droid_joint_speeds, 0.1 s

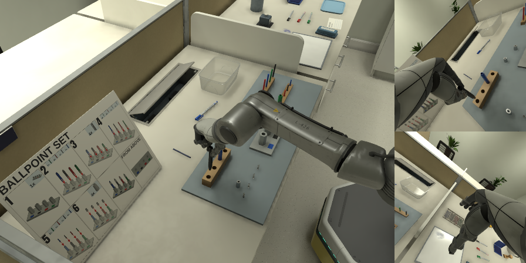R joints 64 76 -30 103 -105 89 -143, 605 -318 418, 0 0 -100, 100 0 0, 104, tips 9 -10 133, 25 112 135, 7 113 135, -11 113 131. L joints 31 74 -30 90 89 -50 -17, 664 513 158, 6 -3 -100, -87 50 -7, 0, tips 16 -37 134, 17 -60 135, 7 -47 74, -11 -44 66. Torso joints 711. Base. Camera 394 1125 865, 33 -65 -69, -89 -46 1

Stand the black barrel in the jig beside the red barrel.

[0.01, -0.01, 0.00, -0.01, 0.00, 0.01, 0.00, 0.00, 0.000, 0.000, 0.000, 0.000, 0.000, 0.000, 0.000, 0.000, 0.000, 0.000, 0.000, 0.000, -0.02, 0.20, 0.05, 0.77, -0.37, -0.05, 0.85, 1.00, 0.000, 0.000, 0.000, 0.000, 0.000, 0.000, 0.000, 0.000, 0.000, 0.000, -0.005, -0.010, -0.005, 0.000, 0.000, 0.00]
